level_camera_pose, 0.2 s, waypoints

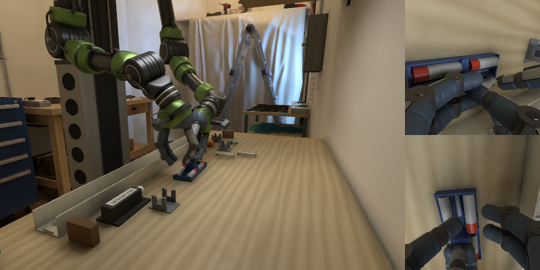R -62 194 573, 4 99 11, -94 0 34, 20, tips 0 -19 145, 12 18 147, -12 18 146. L -26 203 612, -22 78 -58, -27 -62 -74, 0, tips 0 3 143, 12 2 143, -12 1 143. Base. Camera 246, 0 22 97, 100 0 0
R485549393504599511406500534020t500500500i500500500m500500500 L493551403478578442473438426000t500500500i500500500m500500500 B500500500

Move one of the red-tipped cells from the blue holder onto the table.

R485549393504599512406500534020 L493552403478579442473438426001t500495498i500501500
